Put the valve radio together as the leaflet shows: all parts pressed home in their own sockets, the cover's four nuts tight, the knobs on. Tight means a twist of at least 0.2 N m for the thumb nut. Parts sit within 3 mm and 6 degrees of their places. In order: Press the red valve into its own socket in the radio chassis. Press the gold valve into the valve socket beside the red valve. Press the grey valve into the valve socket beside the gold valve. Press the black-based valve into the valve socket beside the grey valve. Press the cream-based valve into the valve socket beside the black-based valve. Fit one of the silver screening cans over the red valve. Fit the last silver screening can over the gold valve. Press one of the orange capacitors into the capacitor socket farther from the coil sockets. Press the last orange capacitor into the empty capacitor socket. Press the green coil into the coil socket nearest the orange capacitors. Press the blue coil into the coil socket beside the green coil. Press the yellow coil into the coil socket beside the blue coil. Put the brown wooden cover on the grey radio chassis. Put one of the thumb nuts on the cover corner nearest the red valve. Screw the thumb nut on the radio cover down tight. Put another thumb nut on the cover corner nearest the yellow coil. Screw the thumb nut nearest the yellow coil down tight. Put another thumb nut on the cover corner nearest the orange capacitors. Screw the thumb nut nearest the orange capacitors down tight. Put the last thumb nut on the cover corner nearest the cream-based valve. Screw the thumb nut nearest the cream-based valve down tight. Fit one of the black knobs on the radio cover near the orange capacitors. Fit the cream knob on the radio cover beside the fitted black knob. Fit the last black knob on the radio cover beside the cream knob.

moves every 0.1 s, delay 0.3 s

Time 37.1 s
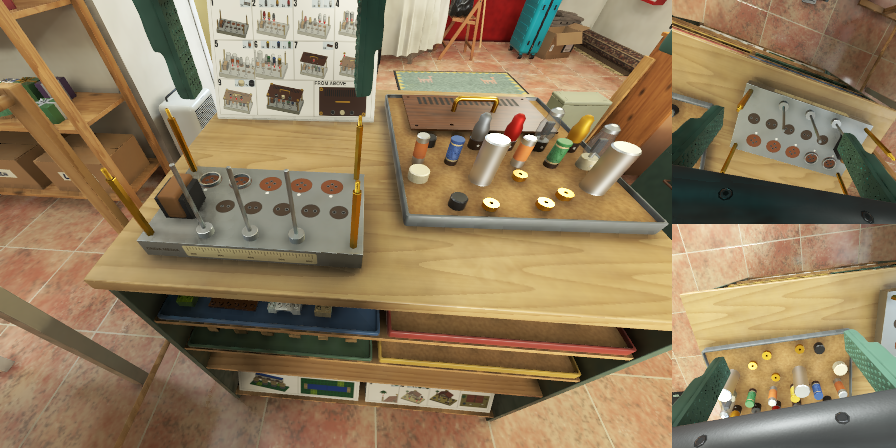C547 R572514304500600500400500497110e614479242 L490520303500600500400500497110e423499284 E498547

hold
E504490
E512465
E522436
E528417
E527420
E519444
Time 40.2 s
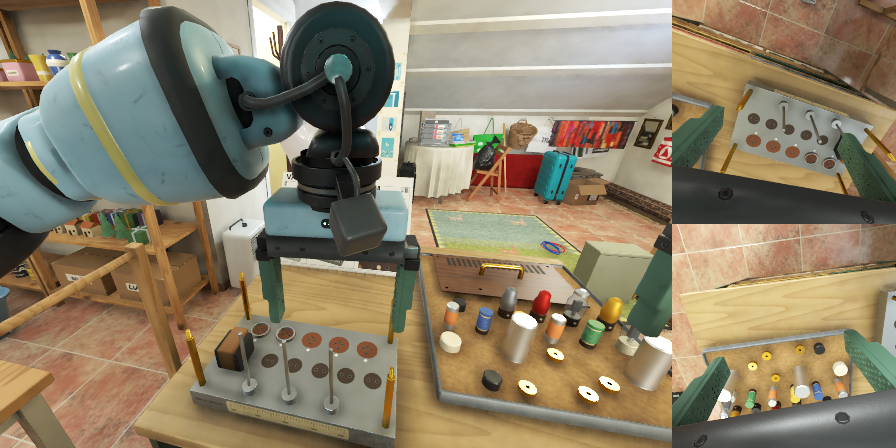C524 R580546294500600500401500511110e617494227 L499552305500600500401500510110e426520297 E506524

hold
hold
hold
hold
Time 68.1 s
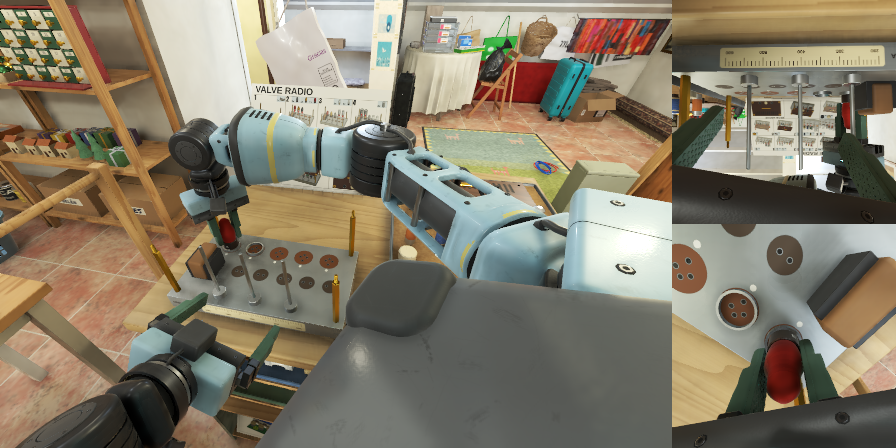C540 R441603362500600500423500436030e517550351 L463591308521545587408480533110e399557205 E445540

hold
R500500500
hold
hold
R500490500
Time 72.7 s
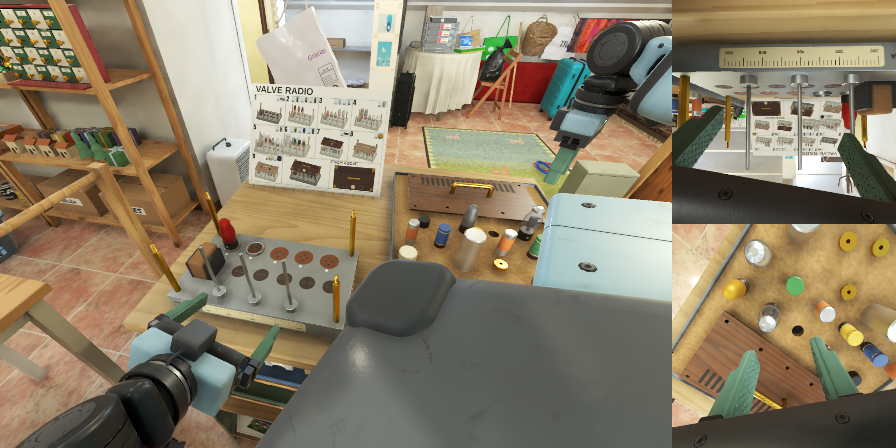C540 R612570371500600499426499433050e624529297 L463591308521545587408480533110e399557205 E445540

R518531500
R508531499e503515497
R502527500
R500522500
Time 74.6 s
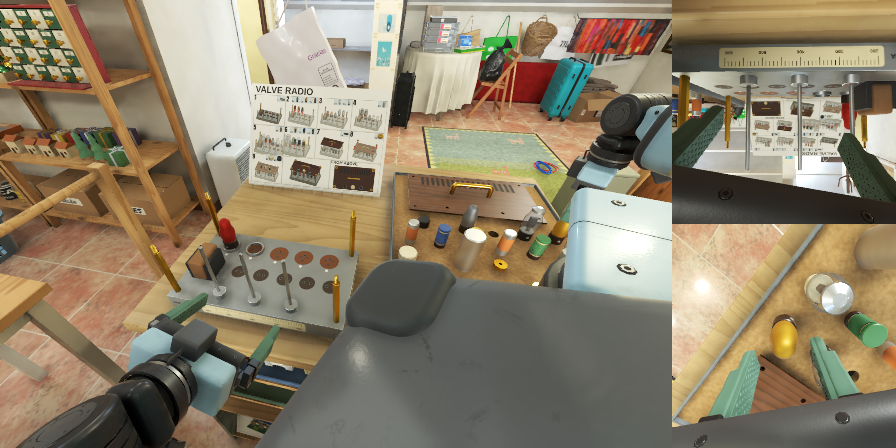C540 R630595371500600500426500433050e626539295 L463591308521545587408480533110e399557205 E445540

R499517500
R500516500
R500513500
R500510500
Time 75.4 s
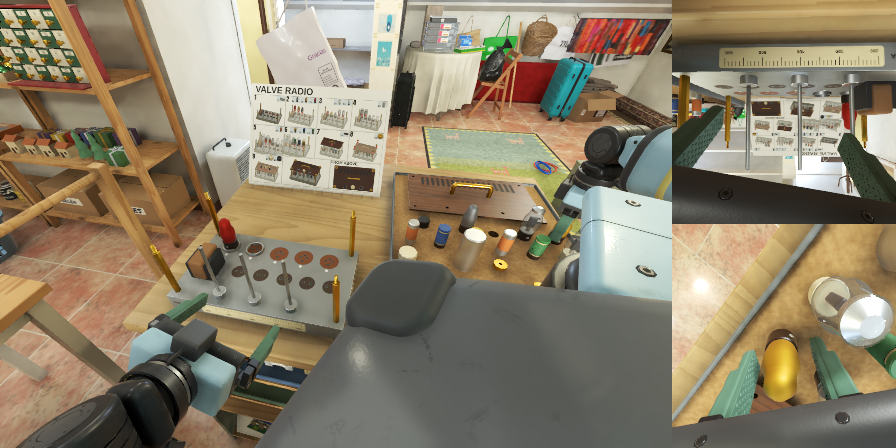C540 R630608371500600500426500433050e626543295 L463591308521545587408480533110e399557205 E445540

R500500500500500500494
R500500500
R500500500500500500494
hold
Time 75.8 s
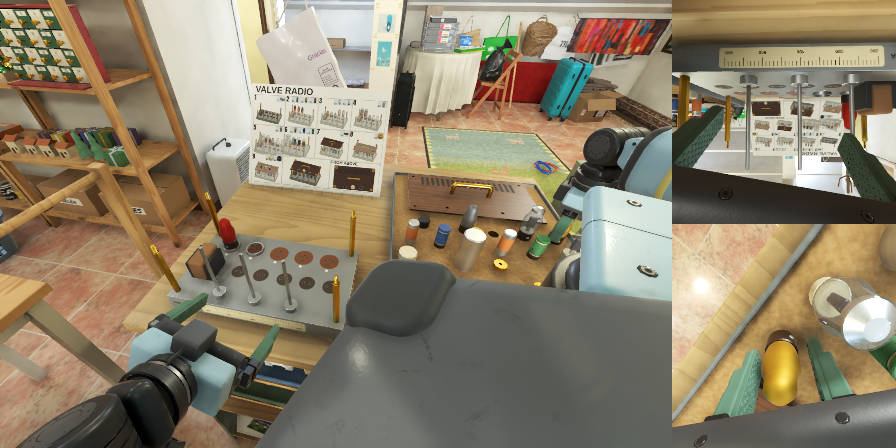C540 R630609371500600500426500433044e626543295 L463591308521545587408480533110e399557205 E445540

R500500500500500500494
hold
hold
hold
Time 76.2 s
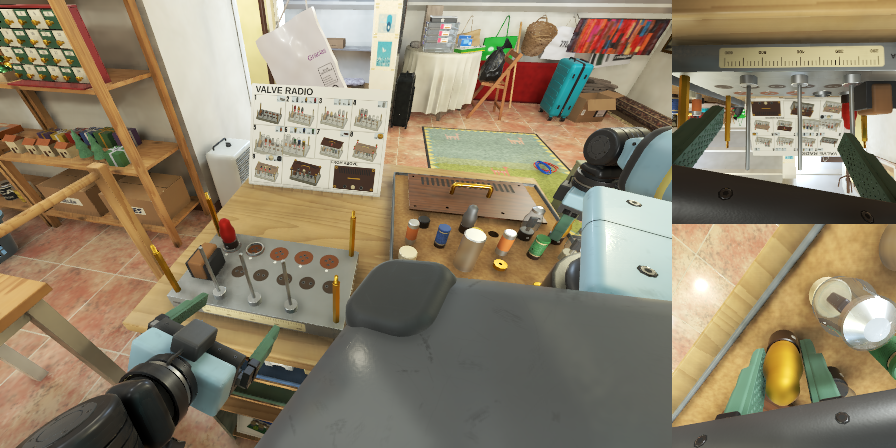C540 R630609371500600500426500433032e626543295 L463591308521545587408480533110e399557205 E445540

R500494500500500500493
R500488500500500500504
R500483499e500497499
R500480499
R500475500
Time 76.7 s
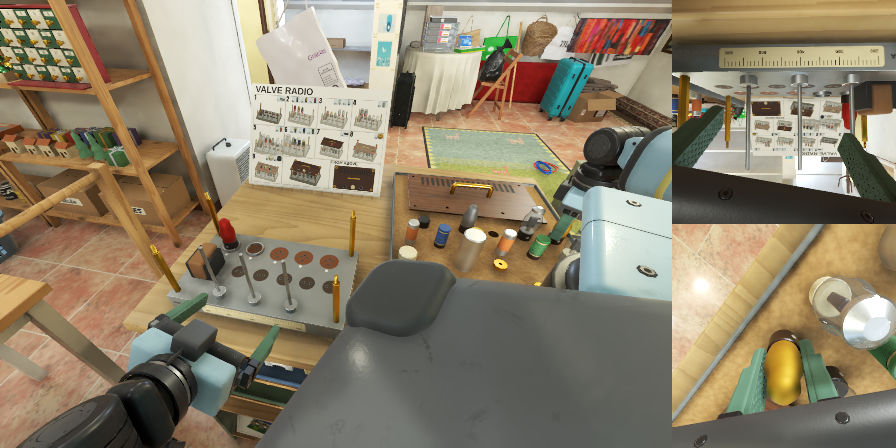C540 R630608371500600500426501433030e626543295 L463591308521545587408480533110e399557205 E445540

R500471501
R499467501
R499463501
R499460500
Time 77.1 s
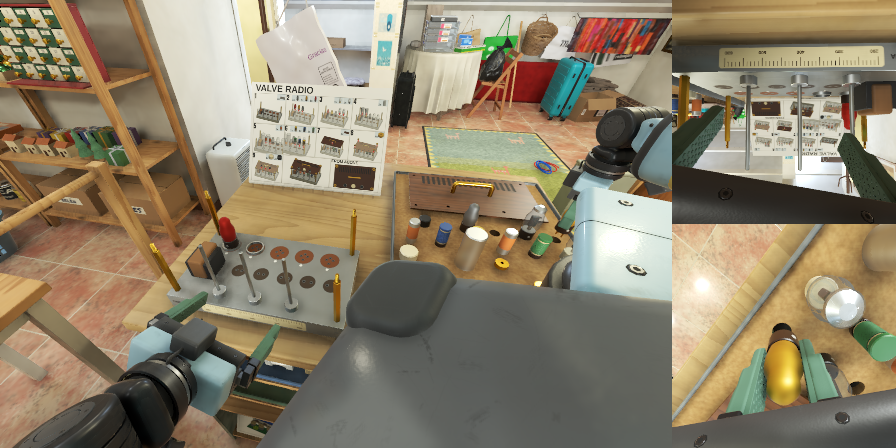C540 R630598371500600500426501433030e627539294 L464590308521545587408480533110e399556205 E445540

R497458499
R488457499e498486504
R475458500
R462469500
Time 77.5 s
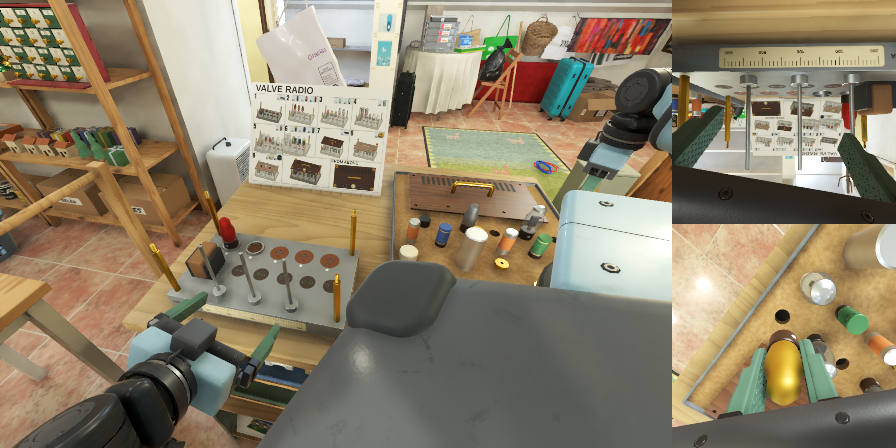C540 R630583371500600501426501433030e626533294 L464590308521545587408480533110e399557205 E445540

R452481499
R447491499
R446497501
R446500501e493488513
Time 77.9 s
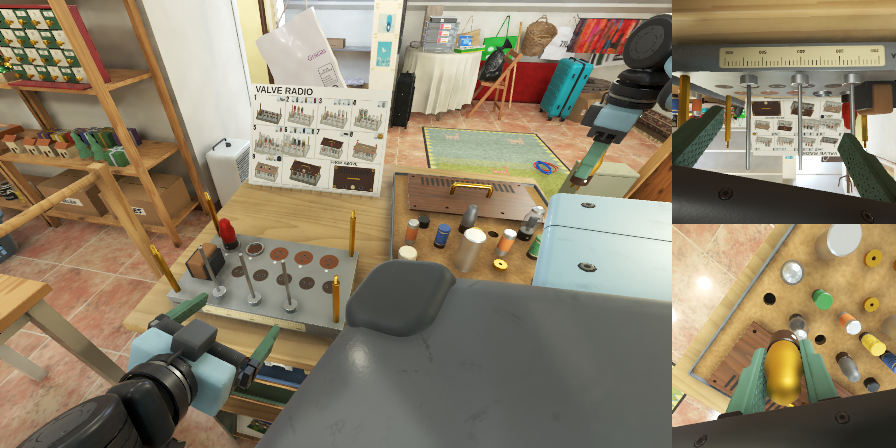C540 R620567371501600501426501433030e624528296 L463591308521545587408480533110e399557205 E445540

R446500499499501500500
R446501497
R446502497
R447501500500500501500
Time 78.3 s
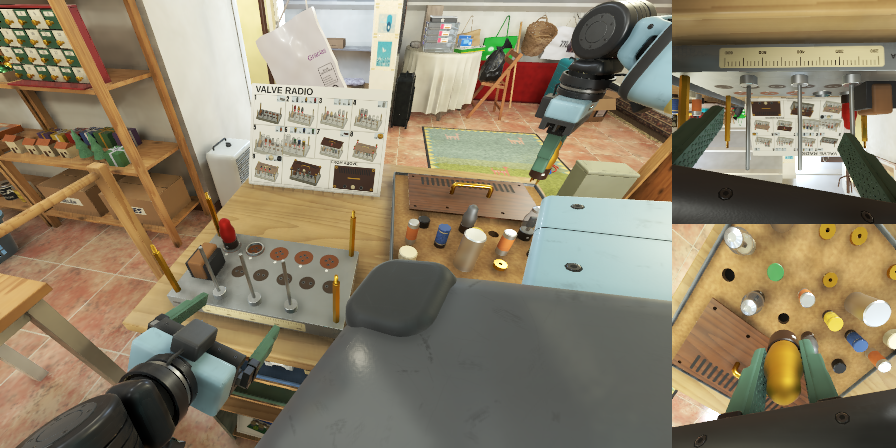C540 R597564371501600500426501433030e622525300 L463591308521545587408480533110e399557205 E445540

R448500502
R448501501
R448502499
R447501497
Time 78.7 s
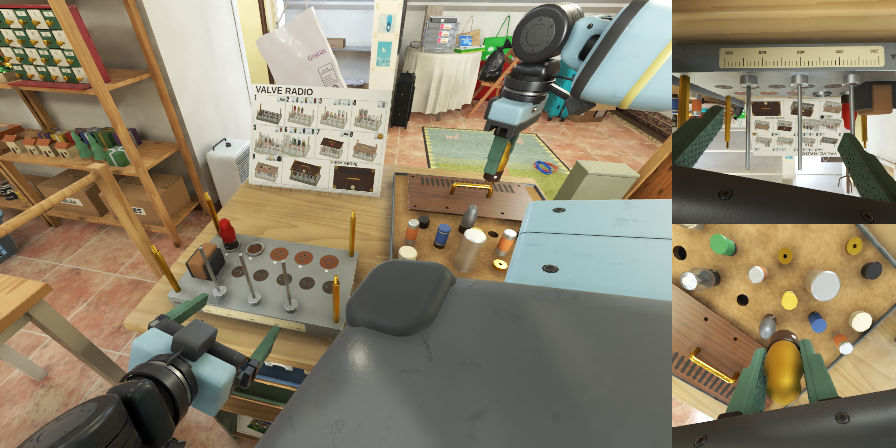C540 R574565370501600500425501434030e618523309 L463591308521545587408480533110e399557205 E445540

R447500496500501501500e476515534
R447500496
R446500497
R446500499
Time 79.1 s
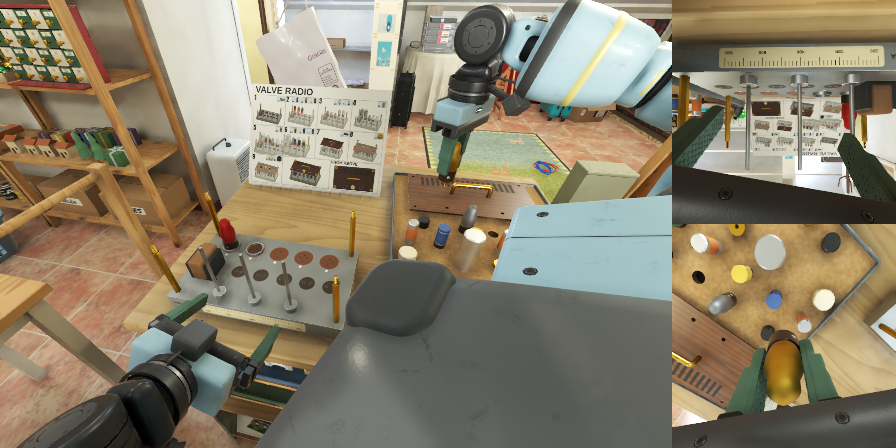C540 R551565370501600500425501434030e609525323 L463591308521545587408480533110e399557205 E445540

R449500499
R461500498e461526526
R472501498e474510514
R479501497501501500500e482502509 Le499501500
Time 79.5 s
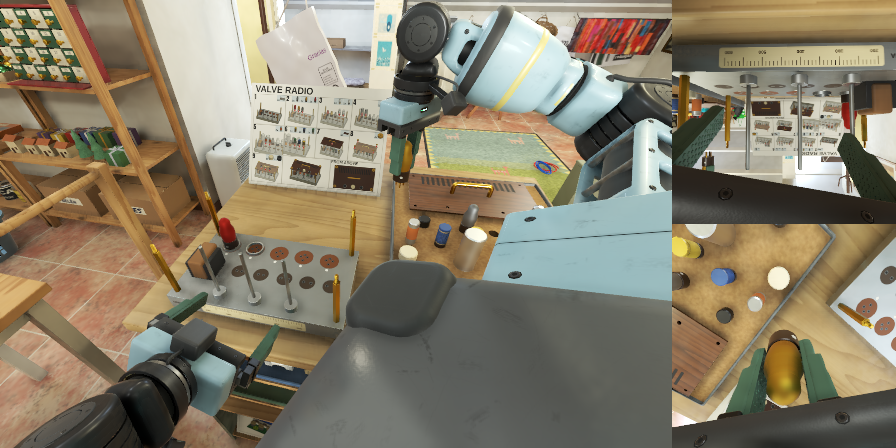C540 R528565369500600500424500434030e594535340 L463591308521545587408480533110e399557205 E445540

R479502497
R476496497e479500509
R465494496e471495511
R454504494e461498513
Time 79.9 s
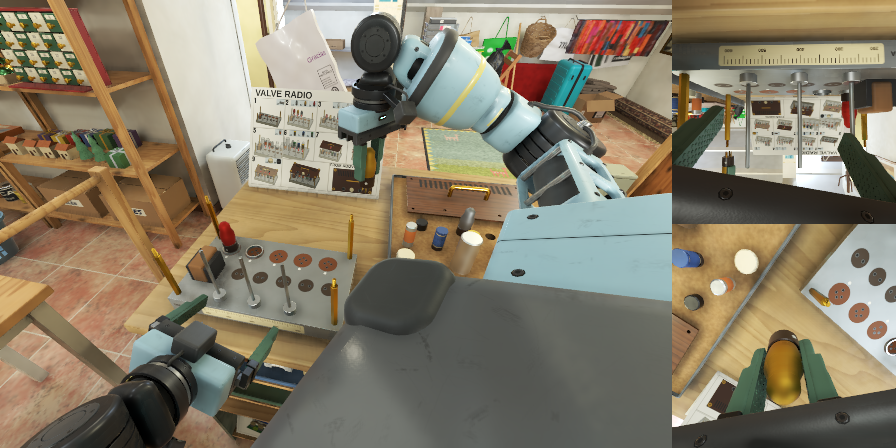C540 R513571369501600500425500434030e580548349 L463596309520545587408480532110e400561205 E445540

R448502492e455496512
R448498490e457489509
R449499490e459483505
R449500491e457484503
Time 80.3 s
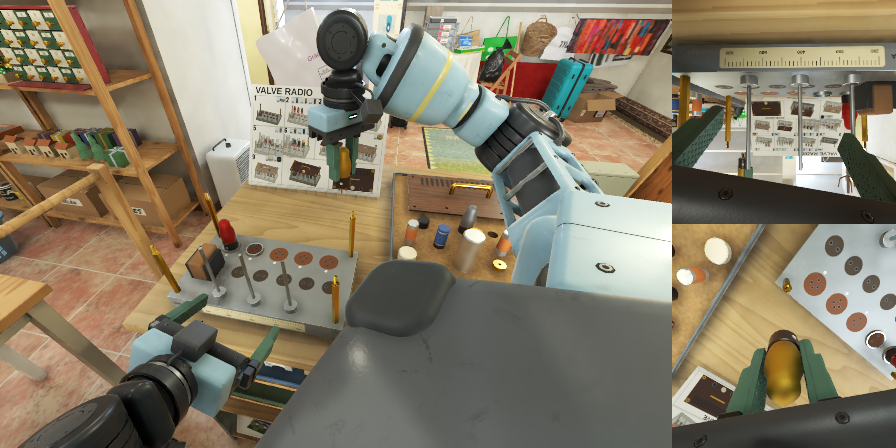C540 R500567366501600500424501435030e568544353 L463592308521545587408480533110e399558205 E445540

R448498493e457481500
R450504494
R455508495
R462521495e468503496
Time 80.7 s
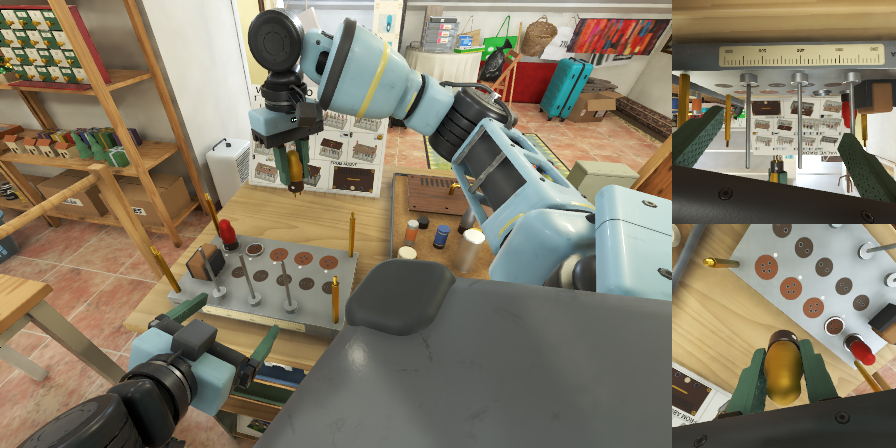C540 R477568363501600500424501435030e549540356 L463594308520545587408479532110e400560204 E445540

R476531497
R489538499
R498540499
R499533499
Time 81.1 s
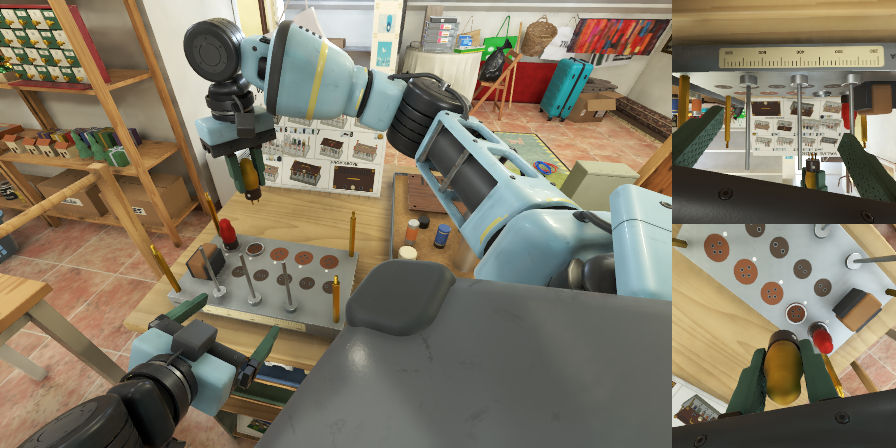C540 R458570360501600500424501435030e532536354 L463592308521545587408480533110e399557205 E445540

R500528499
R500525499
R500515500
R500505500
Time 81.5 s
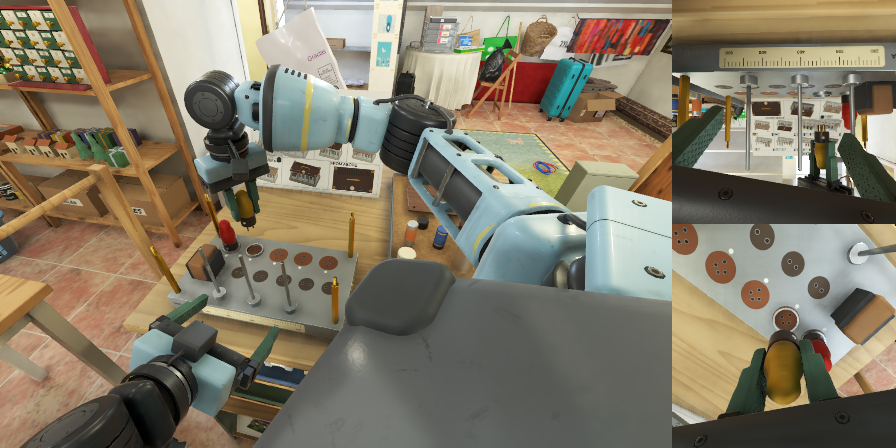C540 R454589360501600500424501435030e530545355 L463595308520545587408480532110e400560204 E445540

R500500500
hold
R500501500e500505501
R501505500
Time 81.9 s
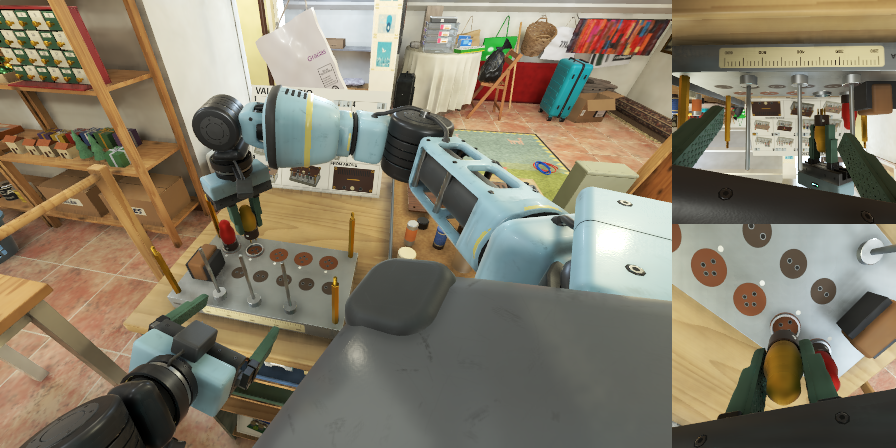C540 R454596359500600500424500434030e531548355 L463595308520545587408480532110e400560204 E445540

R501511500
R500510500
R500511499
R499506500
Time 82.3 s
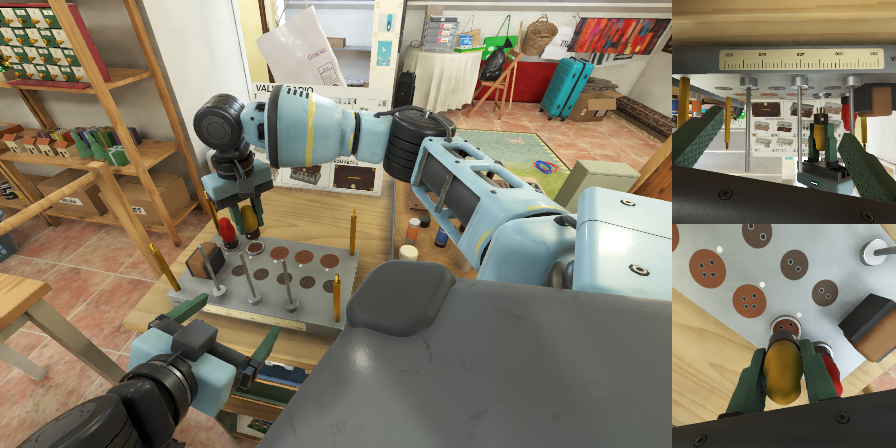C540 R456593359501600500424501435030e532546354 L464591308521545587408480533110e399557205 E445540

hold
hold
hold
hold
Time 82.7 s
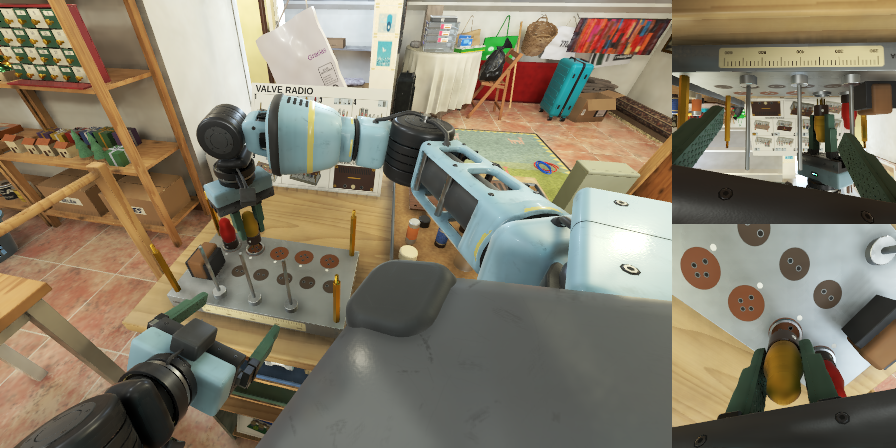C540 R455597359500600500424501435030e532548354 L464591308521545587408480533110e399557205 E445540

R500501499
R499502498500501500500
R499503498
R499504499
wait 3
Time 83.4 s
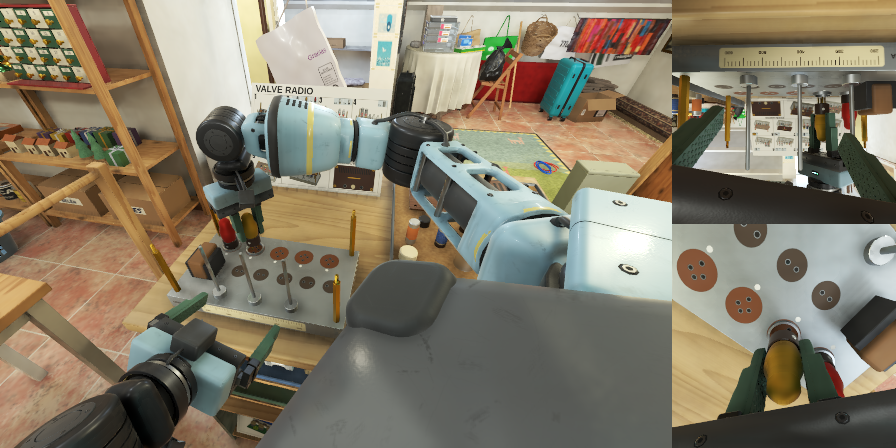C540 R455598358501600500423501436030e532548354 L464591308521545587408480533110e399557205 E445540

R500500500
R499501500
hold
R500502500
R500503500
R500503500
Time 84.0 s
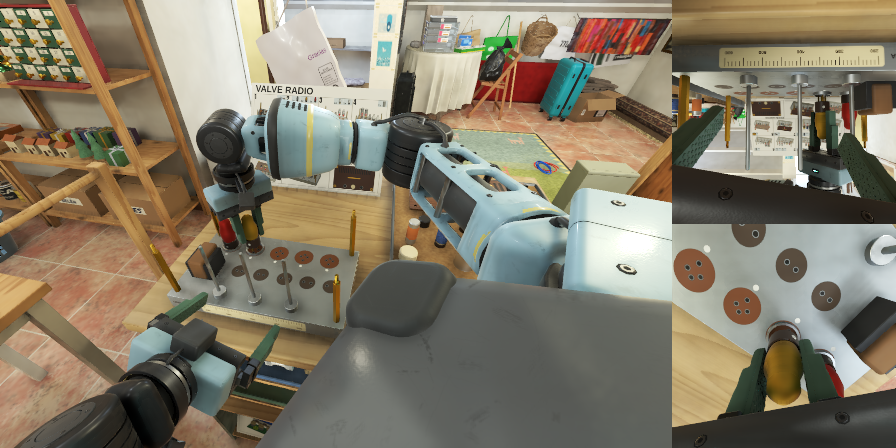C540 R455598358500600500423500436030e532548354 L464591308521545587408480533110e399557205 E445540

R500503500
R500503501
R500503501
R500505501
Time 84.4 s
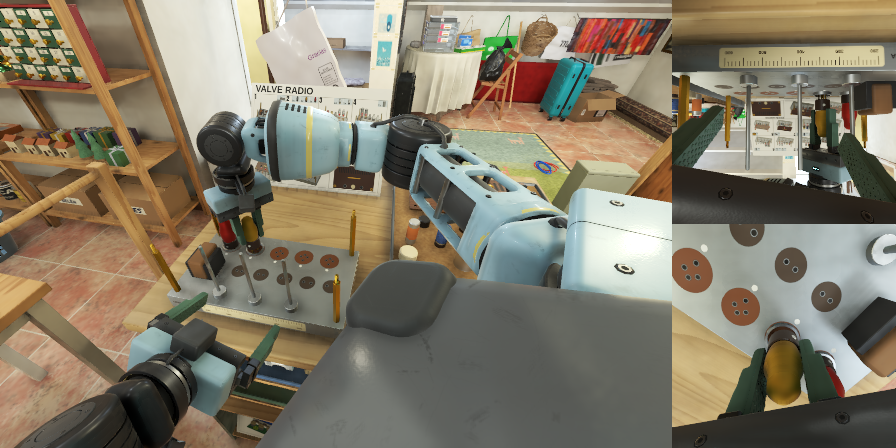C540 R455599358501600500423501436030e531549354 L464591308521545587408480533110e399557205 E445540

hold
hold
hold
R500503500
